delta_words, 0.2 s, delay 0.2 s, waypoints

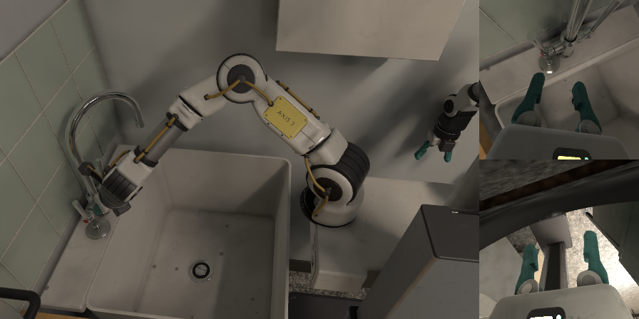R 595 781 766, 0 100 0, 99 0 -11, 72. L -321 717 534, -45 83 34, 70 9 71, 44. Camera 1718, 0 72 69, 100 -1 0

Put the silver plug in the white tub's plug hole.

R right 0 tipaway 0 L left 20 down 60 near 5 tipaway 9 ccw 14 tipleft 5 close 4
